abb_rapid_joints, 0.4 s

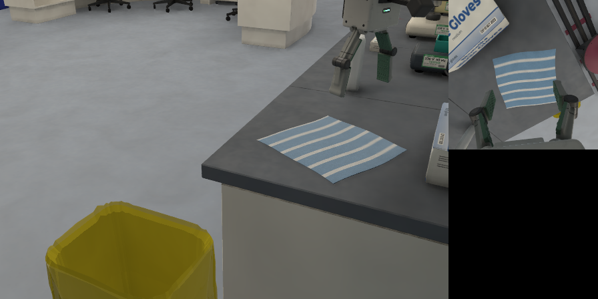R joints 35 54 102 0 90 -101, 734 -502 1032, 0 0 -100, -91 41 0, 105. Torso joints 326. Base. Camera -10 -663 1295, 76 45 -47, 50 -87 -1
MoveAbsJ [35.5,53.7,101.9,-0.1,90.0,-101.1], vmax, fine, tool0;
g_MoveTo 105.1;
Set_torso [326.1];
Set_base [0.0,0.0,0.0];

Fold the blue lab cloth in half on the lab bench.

MoveAbsJ [35.5,56.7,111.7,-0.1,90.1,-101.2], vmax, fine, tool0;
g_MoveTo 99.3;
